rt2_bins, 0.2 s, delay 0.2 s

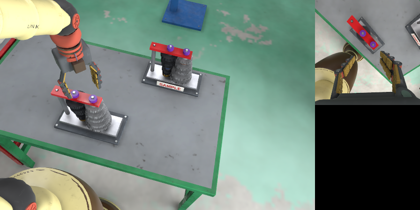R 429 17 340, -1 0 -100, 78 -63 0, 86. Base. Camera 31 -310 1007, 53 9 -85, 28 -96 7

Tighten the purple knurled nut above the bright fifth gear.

0 128 128 128 128 128 128 82 128 128 128
